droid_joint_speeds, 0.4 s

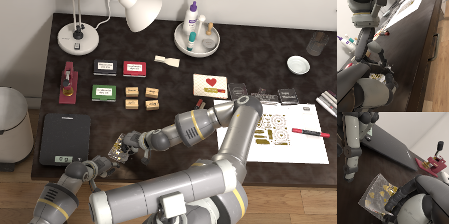R joints 100 73 -115 122 16 -38 77, 559 -260 772, 8 4 -100, 97 22 9, 4, tips 12 32 103, 18 48 105, 3 49 105, -11 44 102, -24 46 92. L joints 77 18 -77 95 70 -49 -21, 541 -133 781, 0 -14 -99, -3 99 -14, 0, tips 27 -66 79, 24 -92 102, 4 -34 54, -8 -32 50, -18 -32 46. Torso joints 169. Camera -20 426 2360, 31 -48 -82, -72 -68 12

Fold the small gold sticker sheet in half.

[0.26, -0.09, -0.13, -0.06, 0.70, -0.11, -0.44, 0.92, 0.001, -0.004, 0.002, 0.000, 0.000, 0.000, 0.000, 0.000, 0.000, 0.000, 0.008, 0.003, 0.000, 0.008, 0.000, 0.00, 0.00, 0.00, 0.01, -0.01, 0.00, 0.01, 1.00, 0.000, 0.000, 0.000, 0.000, 0.000, 0.000, 0.000, 0.000, 0.000, 0.000, 0.000, 0.000, 0.000, 0.000, 0.000, 0.000]
